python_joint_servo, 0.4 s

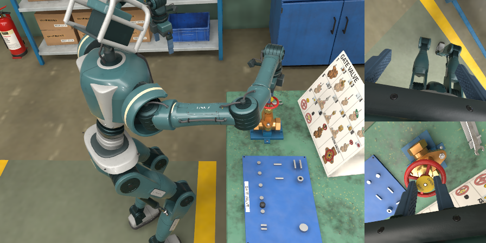R joints 104 49 -99 85 -81 92 -87, 519 -289 192, 0 0 -100, 83 55 0, 29. L joints 111 48 -79 126 -63 102 -98, 314 161 287, 0 0 -100, 0 -100 0, 110. Torso joints 372. Base. Camera -250 -1054 1196, 31 62 -72, 84 -53 -9
right.servo_j([1.808, 0.849, -1.732, 1.487, -1.419, 1.601, -1.526])
right.gripper.move(0.029)
left.servo_j([1.931, 0.839, -1.378, 2.196, -1.097, 1.789, -1.706])
left.gripper.move(0.110)
torso.move(0.372)
base.move(0.000, 0.000, 0.000)

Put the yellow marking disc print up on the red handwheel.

right.servo_j([1.794, 0.851, -1.736, 1.492, -1.428, 1.585, -1.523])
right.gripper.move(0.025)
